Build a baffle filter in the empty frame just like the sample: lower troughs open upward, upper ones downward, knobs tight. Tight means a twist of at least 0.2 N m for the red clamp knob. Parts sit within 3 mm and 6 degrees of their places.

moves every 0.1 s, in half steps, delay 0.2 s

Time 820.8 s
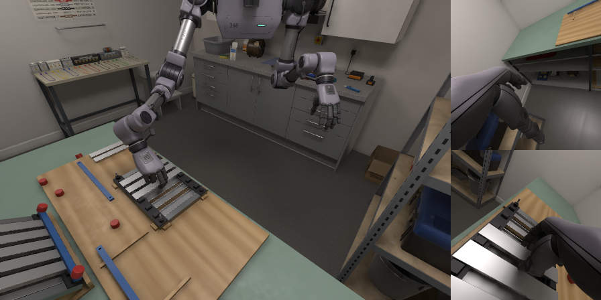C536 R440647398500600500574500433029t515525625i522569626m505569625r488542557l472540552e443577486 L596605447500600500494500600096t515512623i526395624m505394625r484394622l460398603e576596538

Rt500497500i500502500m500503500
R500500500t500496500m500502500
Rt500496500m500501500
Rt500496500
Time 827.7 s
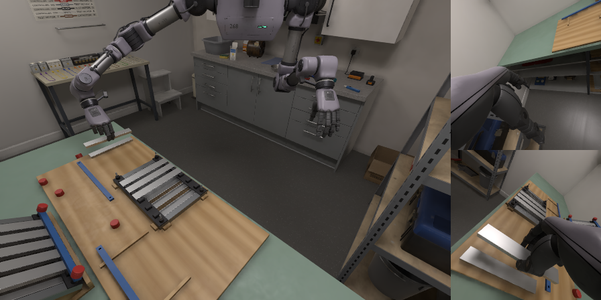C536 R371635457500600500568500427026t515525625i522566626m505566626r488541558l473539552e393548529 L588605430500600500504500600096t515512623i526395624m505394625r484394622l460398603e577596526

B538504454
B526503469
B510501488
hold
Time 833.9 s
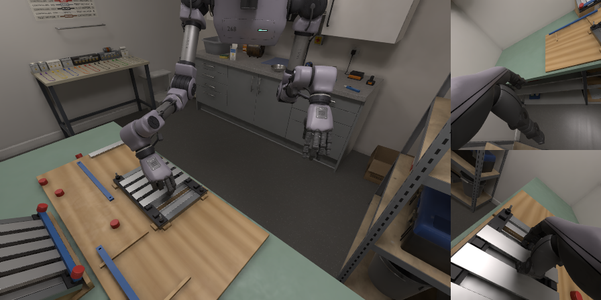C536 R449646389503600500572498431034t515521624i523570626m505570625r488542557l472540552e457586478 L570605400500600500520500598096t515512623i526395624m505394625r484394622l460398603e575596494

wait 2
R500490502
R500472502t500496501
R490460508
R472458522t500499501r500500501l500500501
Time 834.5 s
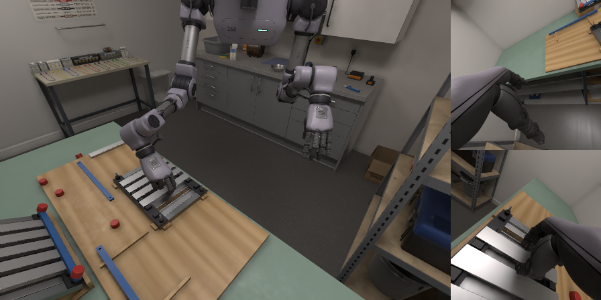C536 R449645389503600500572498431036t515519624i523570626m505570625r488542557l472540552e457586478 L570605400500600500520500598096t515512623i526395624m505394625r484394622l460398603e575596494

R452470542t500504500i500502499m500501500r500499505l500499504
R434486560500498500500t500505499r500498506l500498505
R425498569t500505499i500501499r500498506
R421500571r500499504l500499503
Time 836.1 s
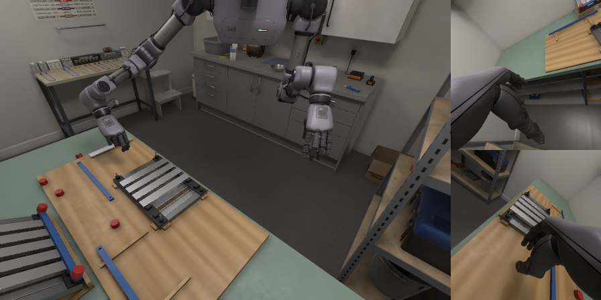C536 R390637443501600500574499432033t515522624i523571625m505571625r489540566l473537559e407567524 L570605400500600500520500598096t515512623i526395624m505394625r484394622l460398603e575596494

R427504567
R434514558
R454526540
R480536518
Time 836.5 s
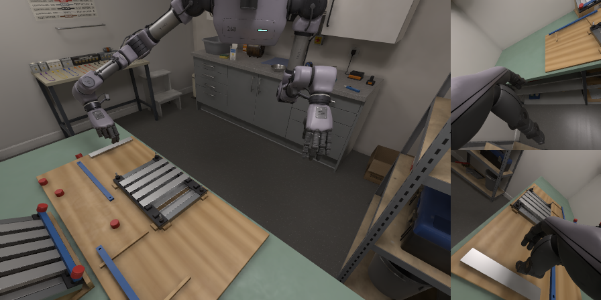C536 R374638457500600500574500433033t515522624i523571625m505571625r489540566l473537559e400557528 L570605400500600500520500598096t515512623i526395624m505394625r484394622l460398603e575596494

R496534506
R500518500
hold
hold
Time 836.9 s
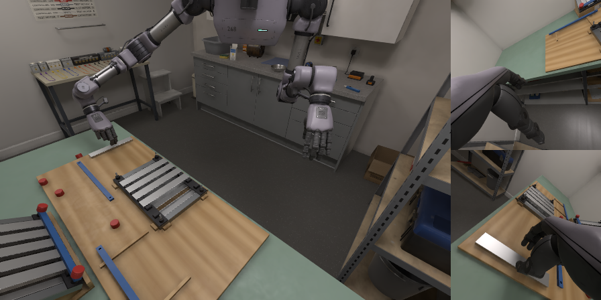C536 R369645462501600500574499433033t515522624i523571625m505571625r489540566l473537559e401560524 L570605400500600500520500598096t515512623i526395624m505394625r484394622l460398603e575596494

hold
hold
hold
R498514500
R496528498
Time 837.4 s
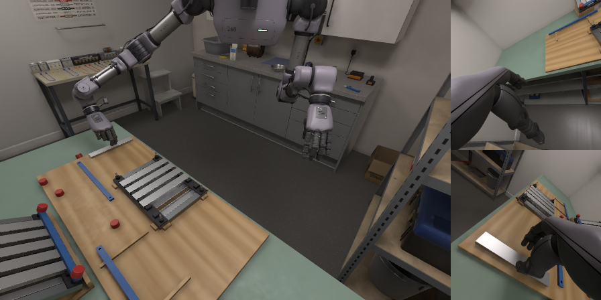C536 R369645461500600500574500433033t515522624i523571625m505571625r489540566l473537559e401560524 L570605400500600500520500598096t515512623i526395624m505394625r484394622l460398603e575596494

R498528498
R498522500
R498518502500500502500
R502514498
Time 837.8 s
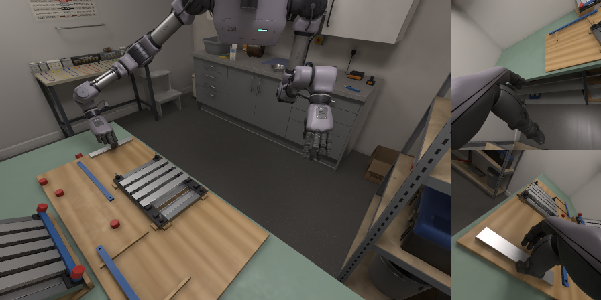C536 R369649461501600500574500433033t515522624i523571625m505571625r489540566l473537559e403563520 L570605400500600500520500598096t515512623i526395624m505394625r484394622l460398603e575596494

R502508500
hold
hold
hold
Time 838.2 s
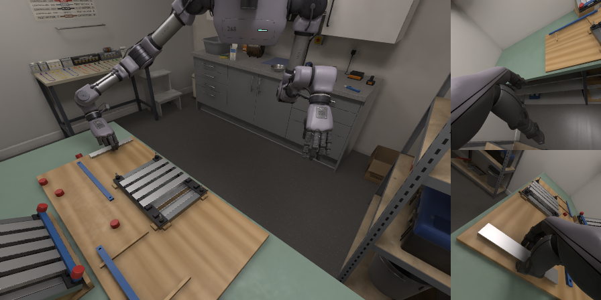C536 R369652461500600500574500433033t515522624i523571625m505571625r489540566l473537559e405565517 L570605400500600500520500598096t515512623i526395624m505394625r484394622l460398603e575596494

Rt500501500i500498500m500499500
Rt500504500i500495500m500496500
Rm500496500
Rt500504500i500495500m500496500
Rt500499500i500499500m500501500
Rt500504499i500498499m500499499r500500499
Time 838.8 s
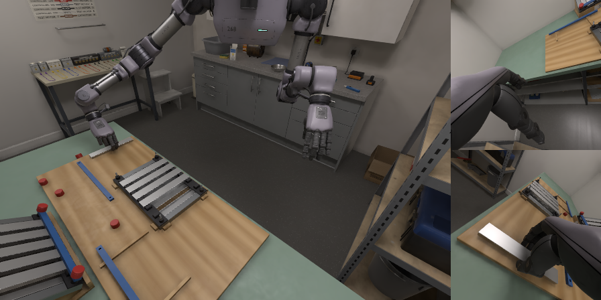C536 R369652461500600500574500433028t515525624i522568625m505568625r489540566l473537559e404565518 L570605400500600500520500598096t515512623i526395624m505394625r484394622l460398603e575596494

R500498500t501508498i500497499m500497499r500500497l500500498
R498480500
R498458498i500496499r500500497l500500497
R500432498r500500497
R508420492r500500497l500500498
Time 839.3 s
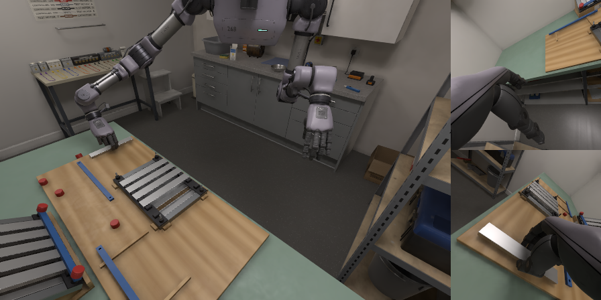C536 R369650461500600500574500433027t515526624i522567625m505567625r489540563l473537557e404564519 L571605400500600500520500598096t515512623i526395624m505394625r484394622l460398603e575596494

R536440468r500500497l500500498
R566470442
R583490429
R583496425r500501499l500501499
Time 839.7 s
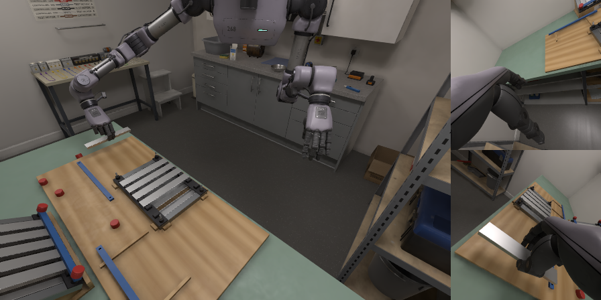C536 R373635457499600500574501433026t515526624i522567625m505567625r489540559l473537554e399555529 L570605400500600500520500598096t515512623i526395624m505394625r484394622l460398603e575596494

R579498427
R581500425
R583500427t500506499r500501499l500501499
R583500425
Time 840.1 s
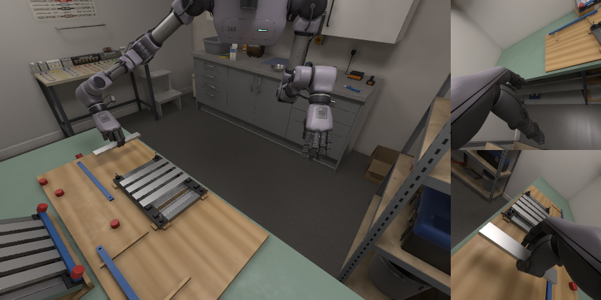C536 R391635441500600500574500433026t515526624i522567625m505567625r488541558l473538553e407567523 L570605400500600500520500598096t515512623i526395624m505394625r484394622l460398603e574596494

R581500425
R581500427
R581500429
R583498427
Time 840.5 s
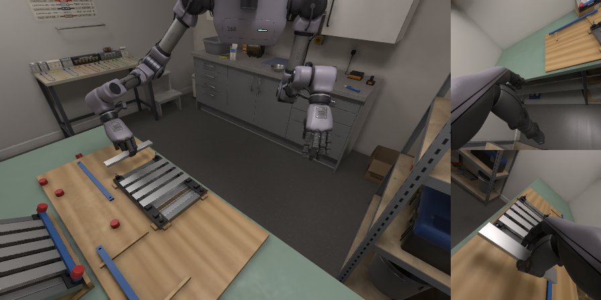C536 R407635426500600500574500433027t515525624i522567625m505567625r488542557l472539552e418578514 L570605400500600500520500598096t515512623i526395624m505394625r484394622l460398603e574596494

R581498427
R579500427
R579500427
R581498427
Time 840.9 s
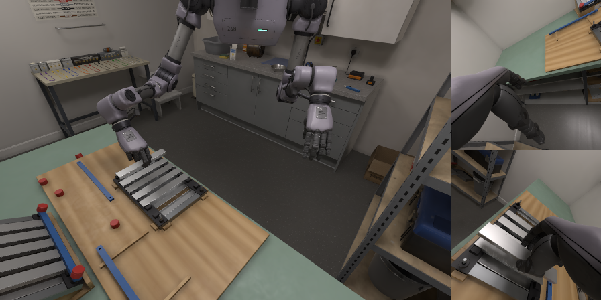C536 R425635411500600500574500433027t515525624i522567625m505567625r488542557l472539552e435586499 L570605400500600500520500598096t515512623i526395624m505394625r484394622l460398603e574596494

R583498427
R581500427
R575502431
R566508442
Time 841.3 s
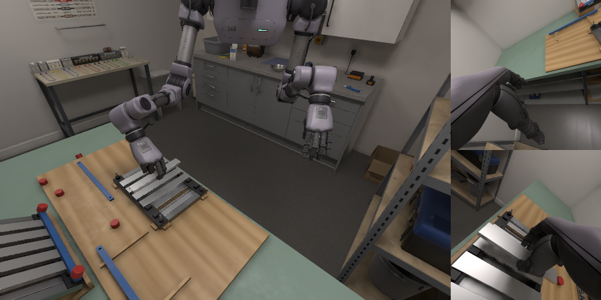C536 R445635393500600500574500433027t515525624i522567625m505567625r488542557l472539552e456587479 L570605400500600500520500598096t515512623i526395624m505394625r484394622l460398603e574596494

R542522464
R518532484
R502526498
R500510500
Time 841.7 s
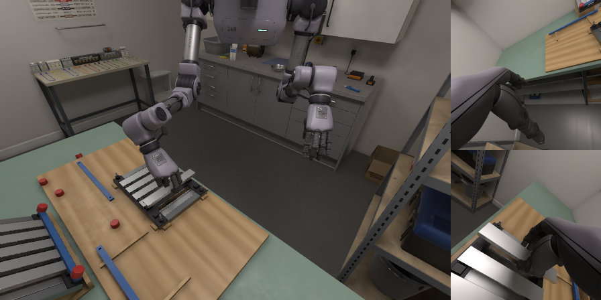C536 R457638382500600500574500433027t515525624i522567625m505567625r488542557l472539552e463583471 L571605400500600500520500598096t515512623i526395624m505394625r484394622l460398603e575596494

hold
R500502500500500498500
hold
Rt502506499m500497499
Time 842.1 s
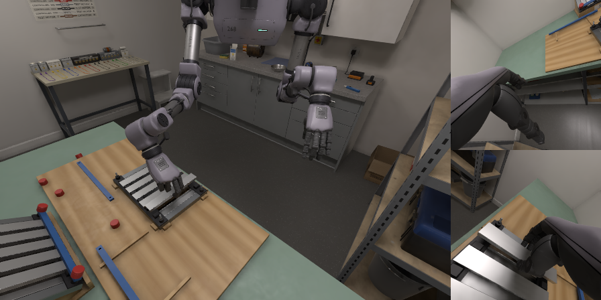C536 R457640382500600500574500433027t515525624i522567625m505567625r488542557l472539552e463583471 L570605400500600500520500598096t515512623i526395624m505394625r484394622l460398603e575596494

hold
hold
hold
hold
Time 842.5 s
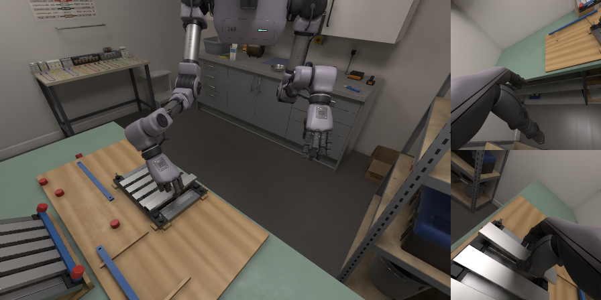C536 R457641382501600500574500433027t516525624i522567625m505567625r488542557l472539552e463583471 L570605400500600500520500598096t515512623i526395624m505394625r484394622l460398603e575596494

R500498502
hold
R500500502
hold
hold
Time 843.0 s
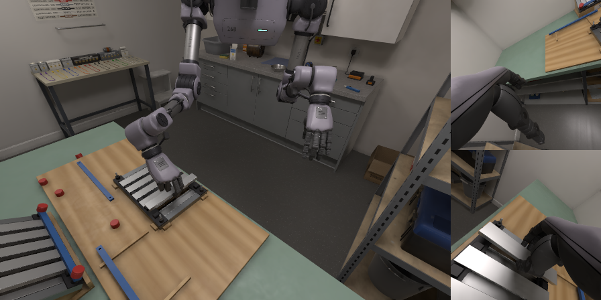C536 R457640382501600500574500433027t516525624i522567625m505567625r488542557l472539552e463583471 L570605400500600500520500598096t515512623i526395624m505394625r484394622l460398603e575596494

R500512500498496504500
R502522500496494506500t499507499
R502522500496496504500
R500518500
R500514500
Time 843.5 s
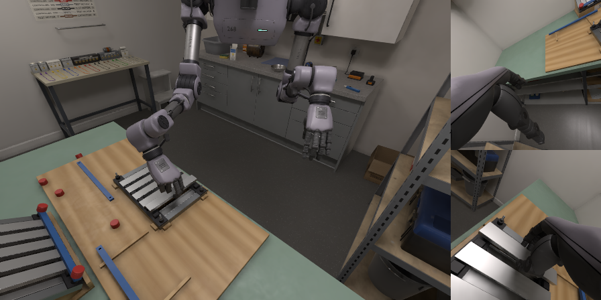C536 R457644382498600498576500435026t515525624i522567625m505567625r488542557l472539552e464583471 L570605400500600500520500598096t515512623i526395624m505394625r484394622l460398603e575596494

R500512500
R500508500
hold
hold
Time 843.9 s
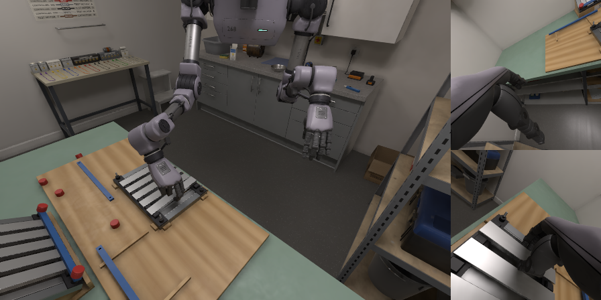C536 R457646382498600498576500435026t514525624i522566625m505567625r488542557l472539552e464583471 L570605400500600500520500598096t515512623i526395624m505394625r484394622l460398603e575596494

R502494500
R500482502
R500474500502500498500
R498474498504500496500t502507499i500497500m500497499
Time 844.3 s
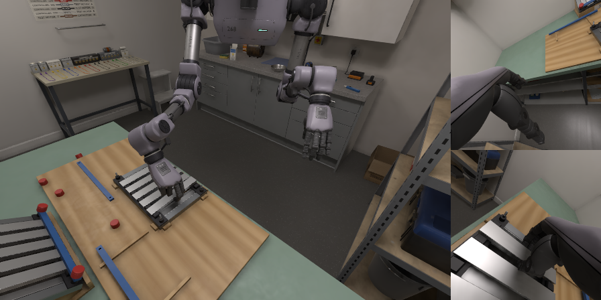C536 R457646382498600498576500435026t514525624i522566625m505567625r488542557l472539552e464583471 L570605400500600500520500598096t515512623i526395624m505394625r484394622l460398603e575596494

R500484498504500496500
R500494500
hold
hold
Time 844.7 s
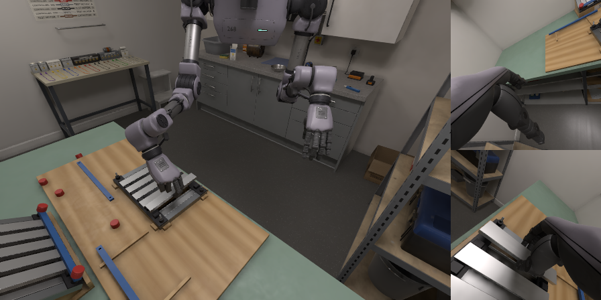C536 R457641382500600500576500435026t515525624i522567626m505567625r488542557l472539552e463583471 L570605400500600500520500598096t515512623i526395624m505394625r484394622l460398603e575596494

hold
R500510500494500502500
R502522502488500502500
R502524504492500502500
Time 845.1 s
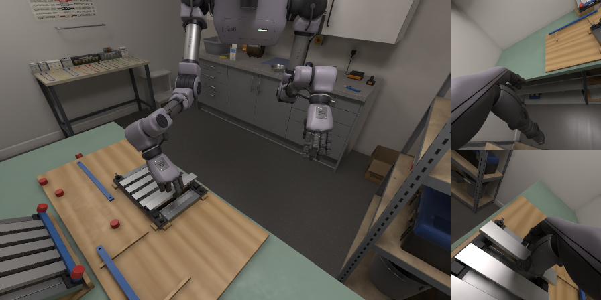C536 R457642382499600498576499435026t516525625i522567626m505567625r488542557l472539552e463583471 L570605400500600500520500598096t515512623i526395624m505394625r484394622l460398603e575596494

R500518502
R500512498
R500512500
R500508500
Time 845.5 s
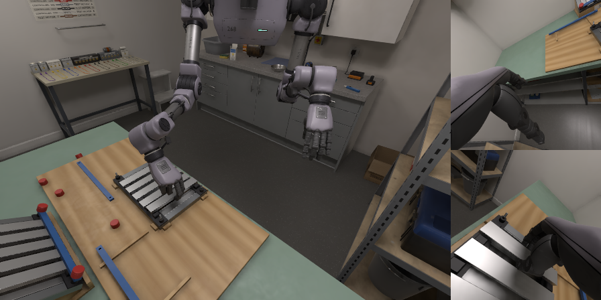C536 R457646382498600495576498435026t516525625i522567626m505567625r488542557l472539552e464584473 L570605400500600500520500598096t515512623i526395624m505394625r484394622l460398603e575596494

Rt500506499
R500500500
hold
hold
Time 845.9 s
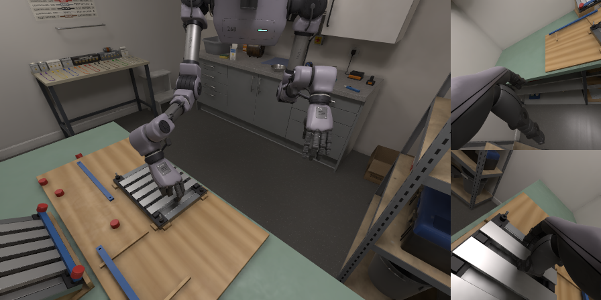C536 R457647382498600495576498435027t515525625i522567626m505567625r488542557l472539552e464584472 L570605400500600500520500598096t515512623i526395624m505394625r484394622l460398603e575596494

hold
Rt500503499i500498499m500499499
Rt500501500i500501500m500499500
Rt500499500m500501500
R500500500i500501500
Rt500499500i500501500m500501500
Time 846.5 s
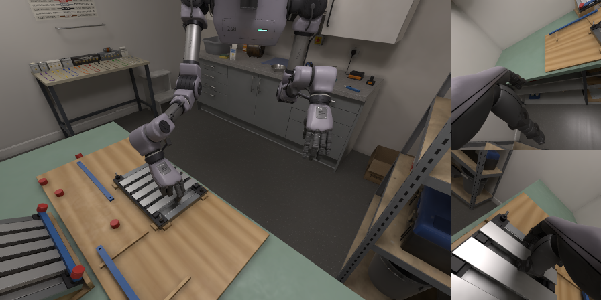C536 R457647382498600495576498435028t515525625i522568626m505567625r488542557l472539552e464584472 L570605400500600500520500598096t515512623i526395624m505394625r484394622l460398603e575596494

R500500500t500498500i500501500m500501500
Rt500496500i500502500m500503500
Rt500495500m500502500
Rm500501500
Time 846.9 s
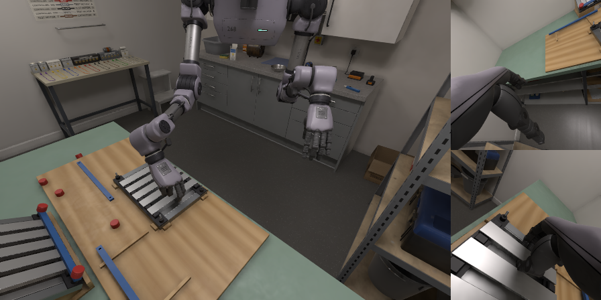C536 R457647382498600495576498435030t515524624i522569626m505569625r488542557l472539552e464584472 L570605400500600500520500598096t515512623i526395624m505394625r484394622l460398603e575596494

Rt500495500
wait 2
R500500500t500495501
hold
Rt500495501
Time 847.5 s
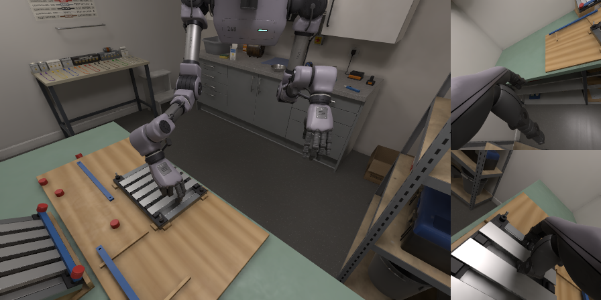C536 R458647382499600495576498435033t515522624i523571626m505571625r488542557l472539552e464584472 L570605400500600500520500598096t515512623i526395624m505394625r484394622l460398603e575596494

hold
R500492500t500495500
R500474500
R498460502
R498454500t500499500
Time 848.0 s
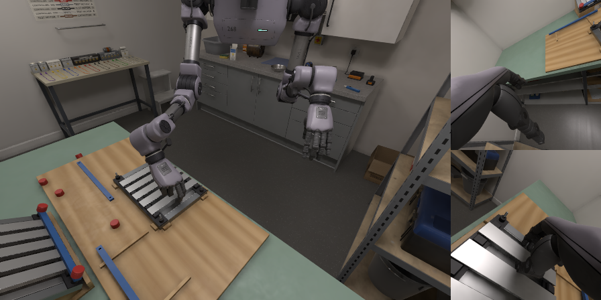C536 R458645382499600495576498435036t515520625i523571626m505571625r488542557l472539552e464584472 L570605400500600500520500598096t515512623i526395624m505394625r484394622l460398603e575596494

R500466500t500504500i500501500r500499504l500499503
R502482498t500505500r500499505l500499504
Rr500499506l500499505
Rr500499505l500499504
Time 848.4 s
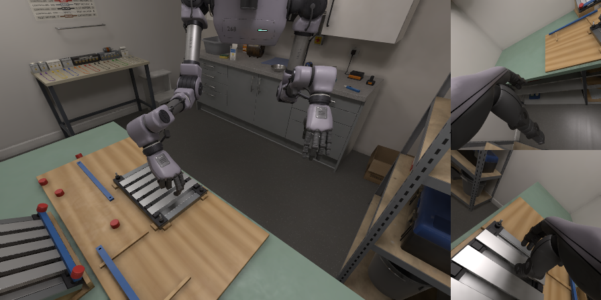C536 R458638382498600495576498435037t515518625i523571626m505571625r488541558l473539553e464585473 L570605400500600500520500598096t515512623i526395624m505394625r484394622l460398603e575596494

Rt500501500
hold
hold
Rt500497501i501504501m500496498
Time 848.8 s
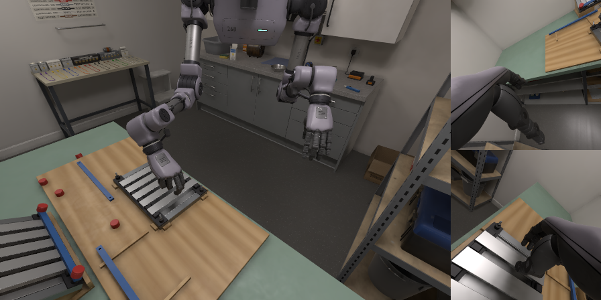C536 R458637382498600495576498435034t515522625i523572626m505571625r489540565l473537559e464585473 L570605400500600500520500598096t515512623i526395624m505394625r484394622l460398603e575596494

Rt499486502i501515502m500483487
Rt500475500i503526500m500474468
Rt500473498i502525498m500479459
Rt501480497i502517497m500491470
Rm500500484
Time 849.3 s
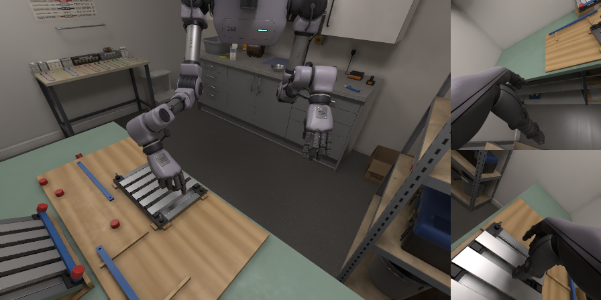C536 R458637382498600495576498435057t515498626i525597627m505544592r489540565l473537559e464585473 L570605400500600500520500598096t515512623i526395624m505394625r484394622l460398603e575596494

Rt500496499m500501493
hold
R496500502500502500500t500502500i500496501m500500498
R480500506500512500500t500506501i499493501
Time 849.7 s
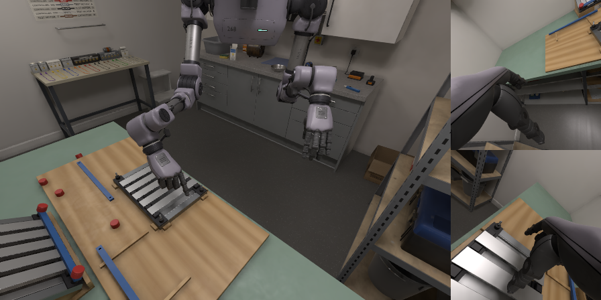C536 R458637382498600495576498435071t515488623i526605625m505544576r489540565l473537559e464585473 L570605400500600500520500598096t515512623i526395624m505394625r484394622l460398603e575596494

R462500512500522500500t500509501i499490500
R444502518500530498500t500510501i499490500
R436502520500536498500t500510501i499491497
R434500520500538498500i500491492
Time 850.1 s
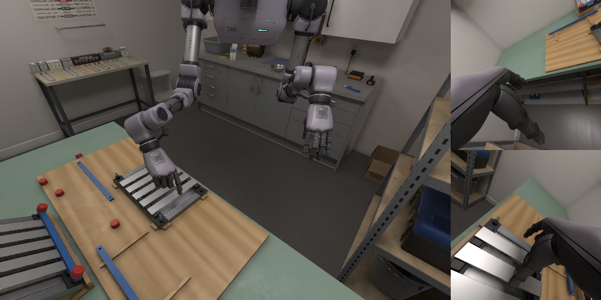C536 R452637384498600495568498427059t515495624i525594626m505544574r489540566l473537559e463586476 L570605400500600500520500598096t515512623i526395624m505394625r484394622l460398603e575596494

R436500520500538500500t500504496i500490488
R434500520500538500500t500506492i500491488
R434502520500538500500t500509487i499491492
R434500520500538498500t500510487i499491497
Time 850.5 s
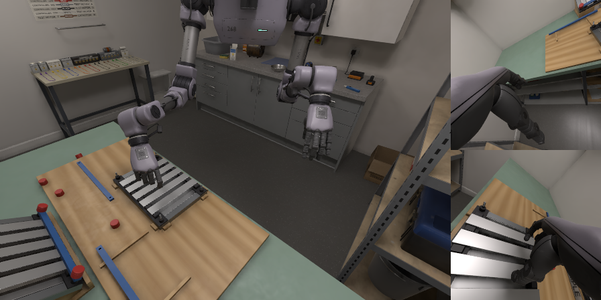C536 R438637388498600496545497411042t516505623i524580615m505544574r489540566l473537559e456589484 L570605400500600500520500598096t515512623i526395624m505394625r484394622l460398603e575596494

R436500520502538498500t500510491i499491499
R434500520502538500500t500510496i500495500
R434502520500538500500i500497499
R436500520500536500500t500501500i500496499m500500499r500500499
